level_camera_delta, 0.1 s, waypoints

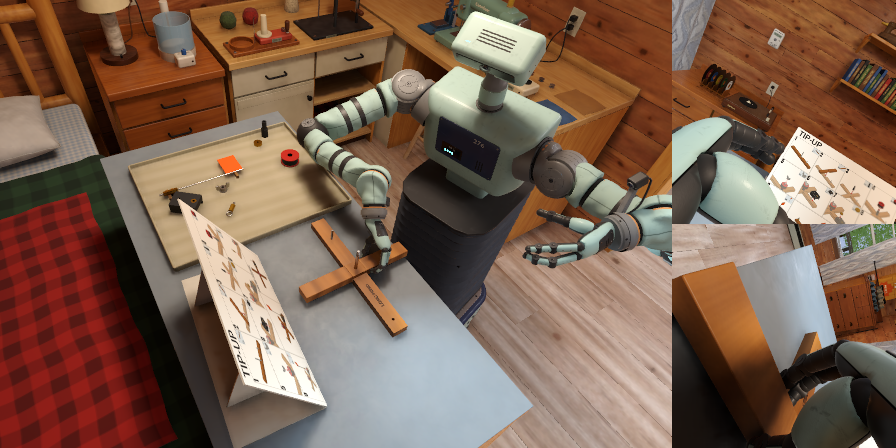R 146 890 687, -33 90 -28, 52 -7 -85, 34, tips 14 16 104, 20 62 105, 6 62 105. L 373 532 491, -86 24 45, 46 -1 89, 81, tips 13 10 103, 18 -89 104, 3 -89 105. Base. Camera 913, 5 74 67, 100 -7 0

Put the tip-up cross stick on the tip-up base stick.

R500506499504500502485t504537485i498481494m499482493 L500500500500500500500 B500500500
